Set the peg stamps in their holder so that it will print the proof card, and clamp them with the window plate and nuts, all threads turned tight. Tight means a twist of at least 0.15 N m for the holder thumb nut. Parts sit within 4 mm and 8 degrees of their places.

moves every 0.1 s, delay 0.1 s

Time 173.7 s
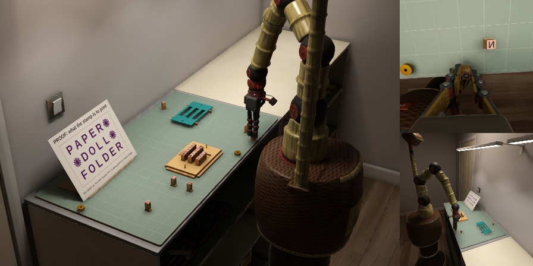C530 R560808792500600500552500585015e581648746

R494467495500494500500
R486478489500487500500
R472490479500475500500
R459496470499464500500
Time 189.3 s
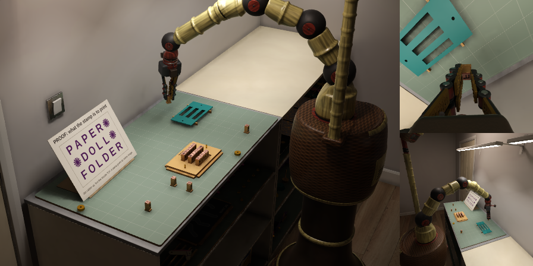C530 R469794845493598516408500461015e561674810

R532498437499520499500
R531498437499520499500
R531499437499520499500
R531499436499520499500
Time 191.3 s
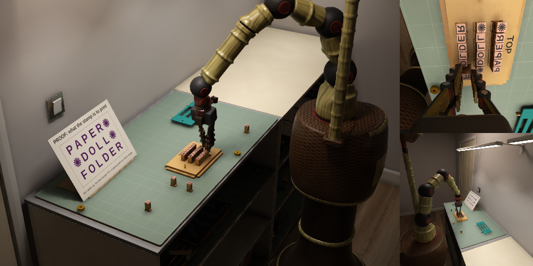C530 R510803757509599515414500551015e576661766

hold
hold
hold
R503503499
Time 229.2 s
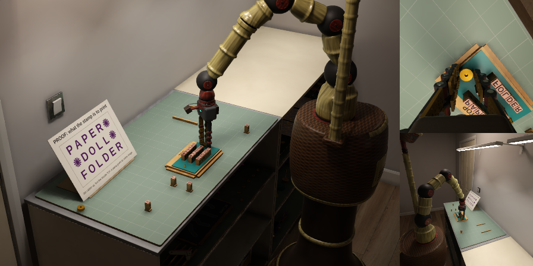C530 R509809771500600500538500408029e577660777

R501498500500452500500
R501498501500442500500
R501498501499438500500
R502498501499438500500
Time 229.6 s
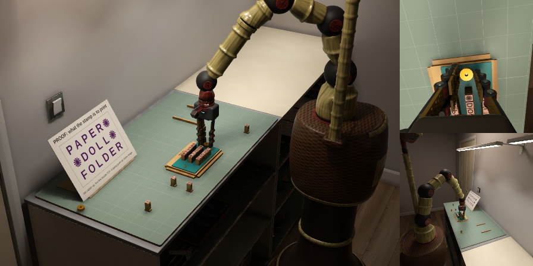C530 R509809770500600500588500452029e577660777

R502499500499438500500
R502499500500438500500
R501498500500438500500
R501498500500438500500
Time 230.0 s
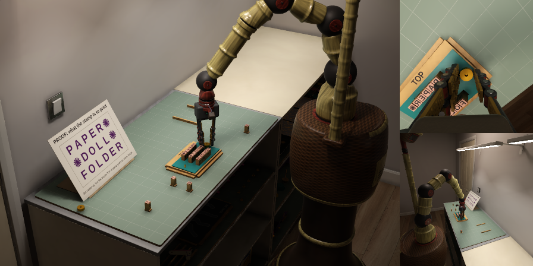C530 R509809770500600500593500537029e577660777

R501498501499438500500
R501498501499438500500
R501498501500439500500
R501498500500439500500
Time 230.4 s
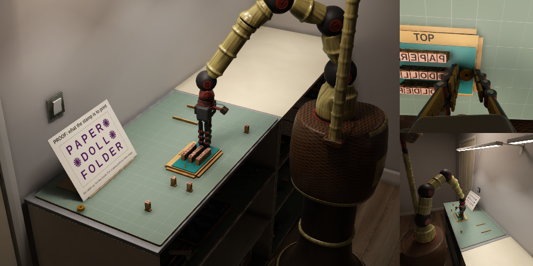C530 R509809771500600500532500595029e577660778

R502498500500438500500
R502498500499438500500
R502498501499438500500
R501499501500438500500
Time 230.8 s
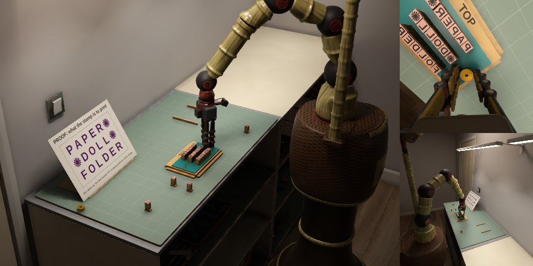C530 R509809770500600500449500586029e577660777

R501499501500438500500
R501498500500438500500
R501498500499438500500
R501498500499438500500
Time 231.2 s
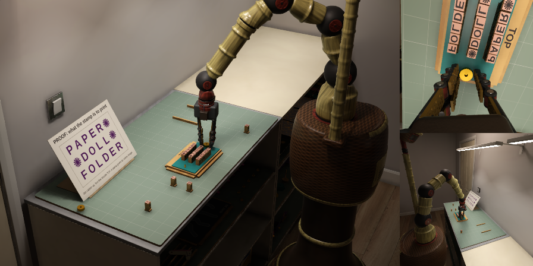C530 R509809771500600500401500516029e577660777

R502498500499438500500
R501498500500445501500
R501498500500456501500
R502498500500472500500
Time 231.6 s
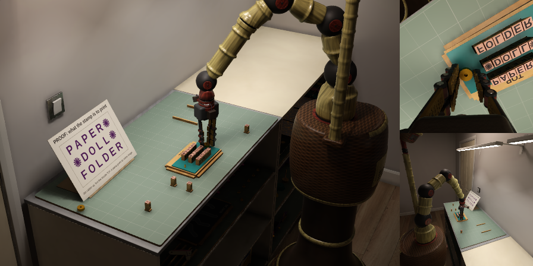C530 R509809770500600500420500440029e577660777

R502498501500487500500
hold
hold
R501498500
R501498500500500500488
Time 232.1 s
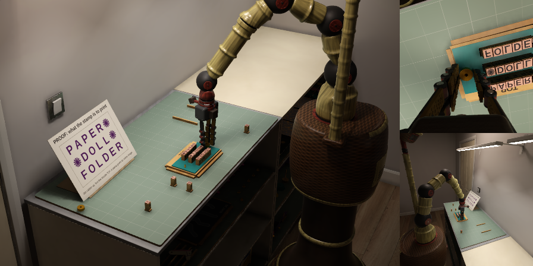C530 R509809771500600500432500426029e577660777

hold
hold
hold
hold
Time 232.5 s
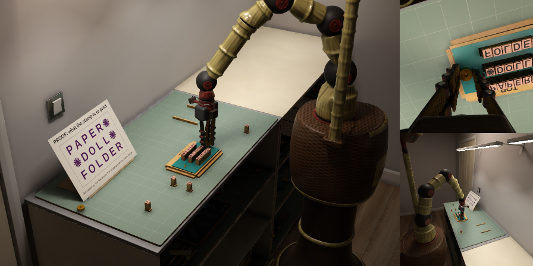C530 R509809770500600500432500426024e577660777

hold
hold
R502498500500500500493
R502498500500502500504
R502498500500512500500
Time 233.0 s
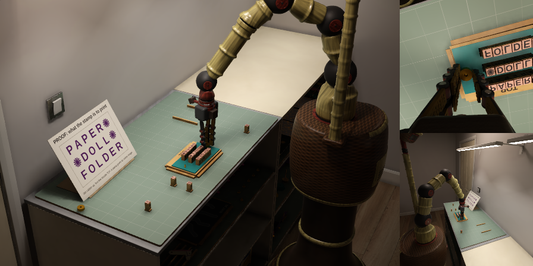C530 R509809770500600500432500426023e577660777

R502498500500525500500
R502498500500542500500
R502498500500554500500
R502498500500561500500
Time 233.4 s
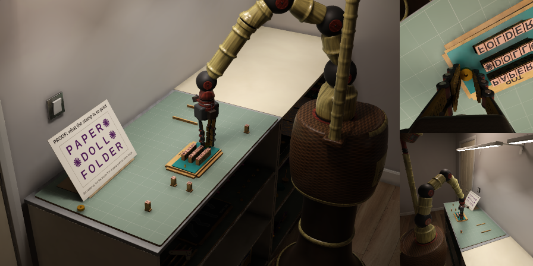C530 R509809771500600500412500452023e577660777

R502498500500562500500
R502498500500562500500
R501498500500562500500
R501498500500562500500
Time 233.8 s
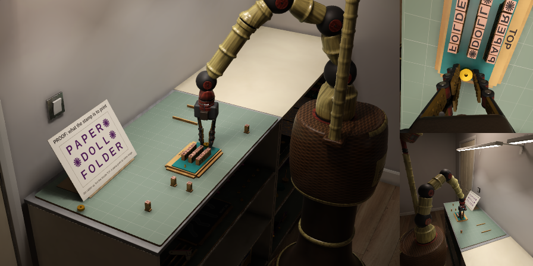C530 R509809771500600500406500535023e577660777

R501498500501562500500
R501498500501562501500
R501498500501562501500
R501498500500562501500
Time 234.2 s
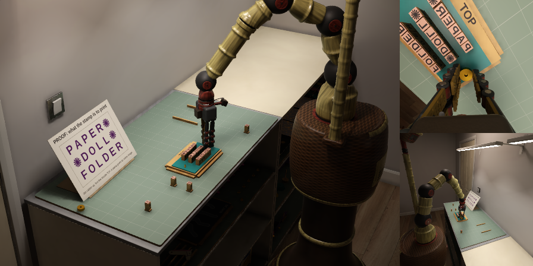C530 R509809771501600500466500594023e576660777

R501498500500562500500
R501498500500562501500
R501498500500562501500
R501498500500562501500
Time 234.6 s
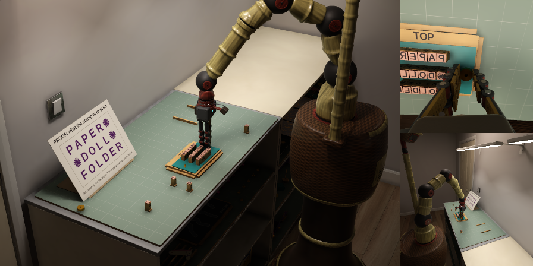C530 R509809771501600500540500592023e577660777

R501498500500562500500
R500498500500562500500
R500498500501562500500
R500498500501562501500
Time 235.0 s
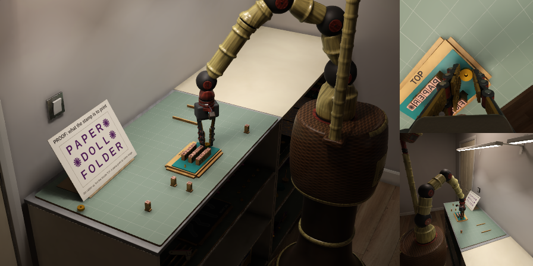C530 R509809771500600499598500518023e577660777

R501498500501562501500
R501498500500562501500
R501498500500560501500
R501498500500550501500
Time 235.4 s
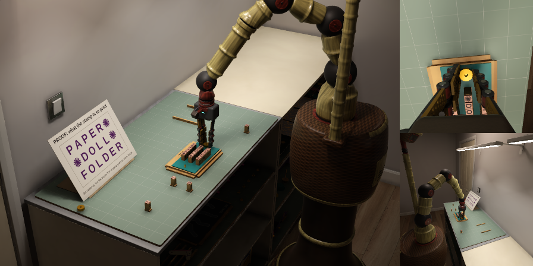C530 R509809770500600500577500436023e576660777

R501498500501537500500
R501498500501520500500
hold
R501498501500501501500
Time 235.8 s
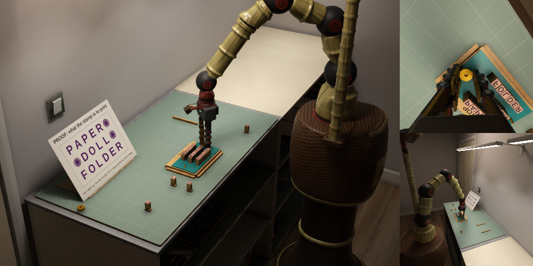C530 R509809770500600500533500406023e576660777

hold
hold
R501498501500500500510
R501498501500500500506
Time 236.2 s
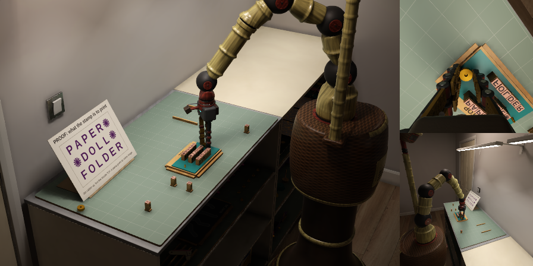C530 R509809770500600500532500405023e577660777

hold
hold
hold
hold
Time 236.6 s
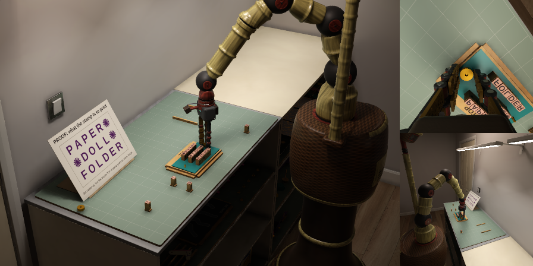C530 R509809771500600500532500405030e577660777

R502498500500493500500
R502498500500482500500
R501498500500466500500
R501499500499451500500
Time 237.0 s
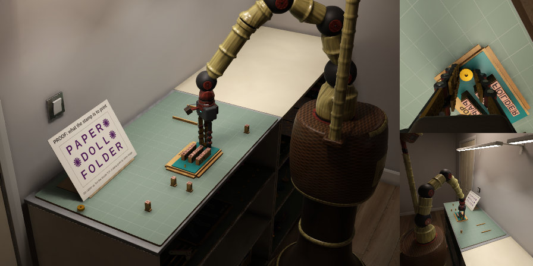C530 R509809771500600500547500412029e577660777

R501499500499442500500
R502498501499439500500
R502497501500438500500
R502498501500438500500
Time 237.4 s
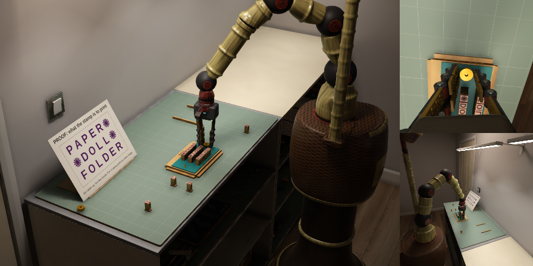C530 R509809771500600500596500473029e576660777

R501498500499438500500
R501498500499438500500
R501498500499439500500
R502499501500439500500
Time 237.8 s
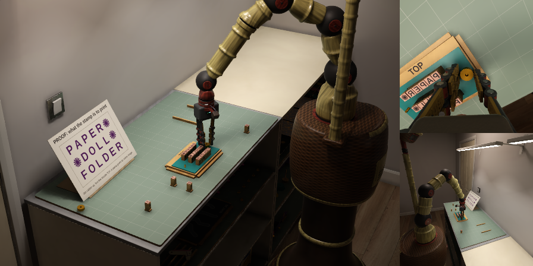C530 R509809770500600500583500556029e577660777

R501498501500438500500
R501498500500438500500
R501498500499438500500
R502498500499438500500
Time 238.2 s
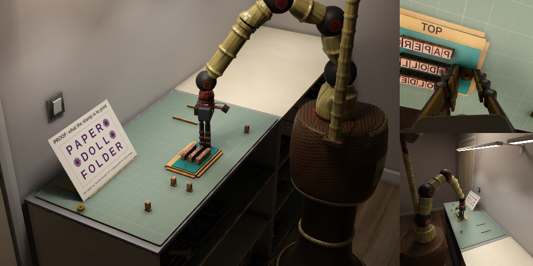C530 R509809771500600500522500598029e576660777

R501498501500438500500
R501498501500438500500
R501498500500438500500
R501498500499438500500
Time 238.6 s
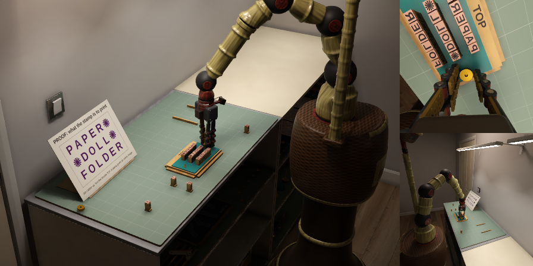C530 R509809771500600500431500573029e576660777

R501498500499438500500
R502498501500439500500
R501498501500439500500
R502498500500438500500
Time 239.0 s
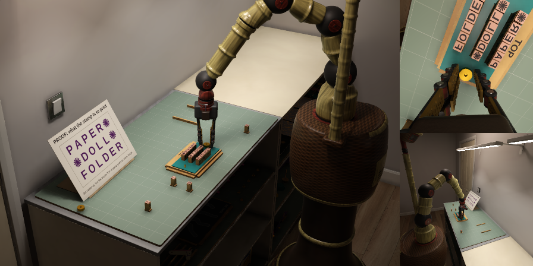C530 R509809771500600500400500495030e576660777

R501498500499444500500
R502498500499456500500
R501498501500472500500
R501499501500487501500
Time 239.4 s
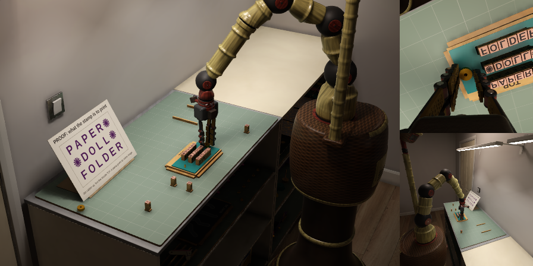C530 R509809770500600500428500431029e576660777

hold
R502498500
hold
hold
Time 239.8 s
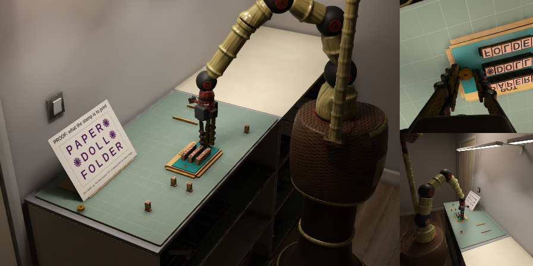C530 R509809771500600500432500427030e577660777

Re498507499
hold
hold
R502499501500500500488
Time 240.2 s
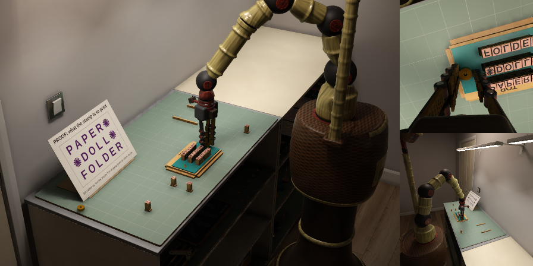C530 R509809770500600500432500427030e577660777

hold
hold
hold
hold
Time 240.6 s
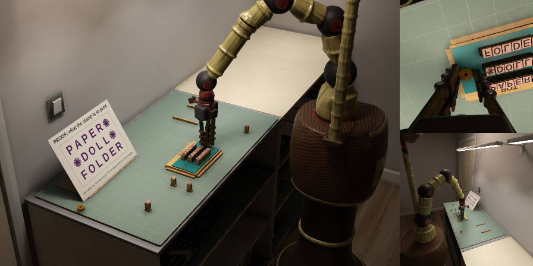C530 R509809771500600500432500427026e577660777

hold
hold
R502498500500500500493
R502498500500506500504
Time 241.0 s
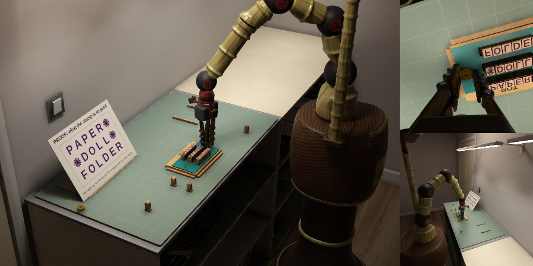C530 R509809771500600500432500427023e577660777

R502498500500518500500
R502498500500534500500
R502498500500549500500
R501498500500558500500
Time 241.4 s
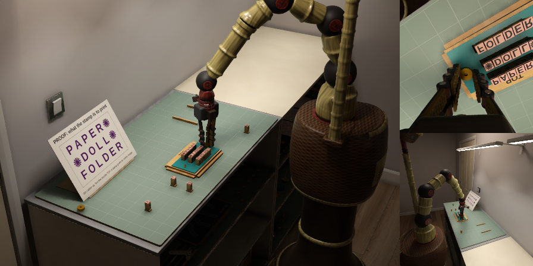C530 R509809771500600500416500445023e577660777

R501498500500561500500
R501498500500562500500
R501498499500562500500
R501498499500562500500
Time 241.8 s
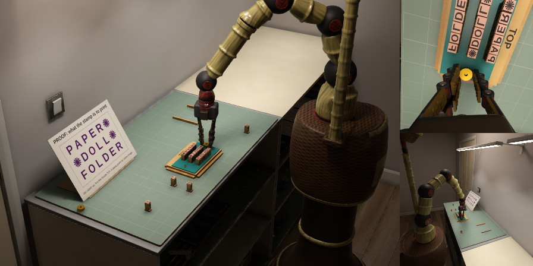C530 R509809771500600500406500535023e577661777

R501498499500562500500
R500498499500562501500
R500498499500562501500
R500498499500562501500
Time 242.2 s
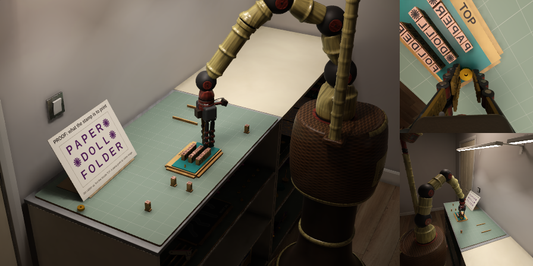C530 R509809771501600500466500594023e577661777

R500498500500562501500
R500498500500562501500
R500498500500562501500
R499498500501562500500
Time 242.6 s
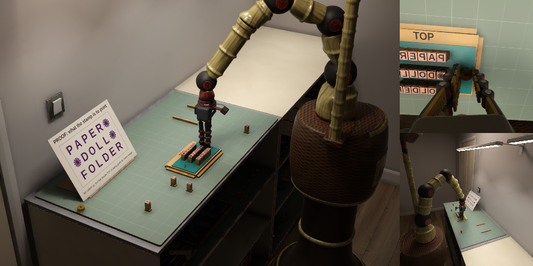C530 R509809771500600500550500587023e577661777

R499498500501562500500
R499498500501562501500
R500498500500562501500
R500498500500562501500
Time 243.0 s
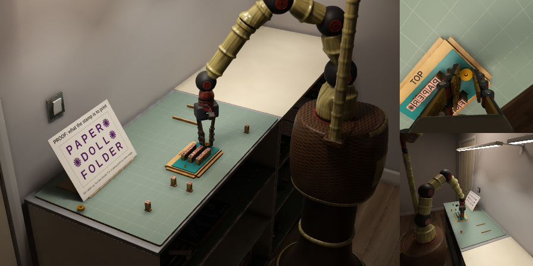C530 R509809770501600500598499518023e576661777

R500498501500562501500
R500498501501562501500
R500498501501562501500
R500498501501555501500
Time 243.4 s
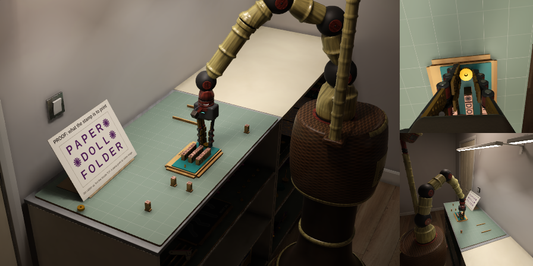C530 R509809770501600499583499445023e576661778

R500498501501544501500
R501498501501528501500
R501498501501513500500
hold
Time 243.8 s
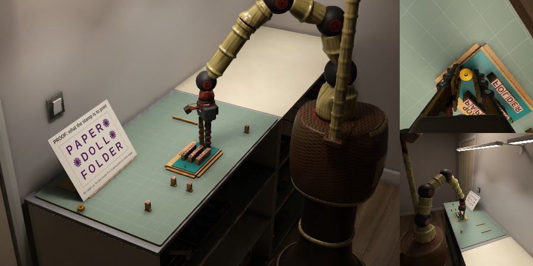C530 R509809770500600499533500406023e576661778

hold
R501498500500500501500
hold
hold
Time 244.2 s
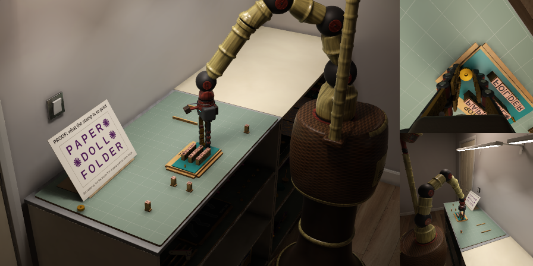C530 R509809770500600500532500405023e576661777

R501498501500500500510
R501498501500500500506
hold
hold
hold
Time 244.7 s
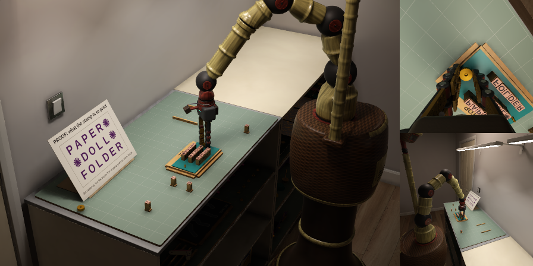C530 R509809771500600500532500405025e576661777

R502498500
R502498500500498500500
R502498500500488500500
R502498500500475500500
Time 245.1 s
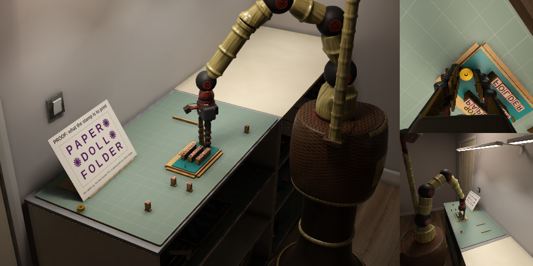C530 R509809771500600500534500406029e577660777

R502498500500458500500
R501498500500446500500
R501498501499440500500
R501498501499438500500
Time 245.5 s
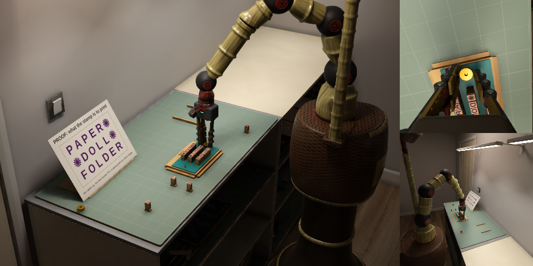C530 R509809770500600500582500443029e577660777

R502498501499438500500
R502498500500438500500
R502498500500438500500
R501498500499438500500
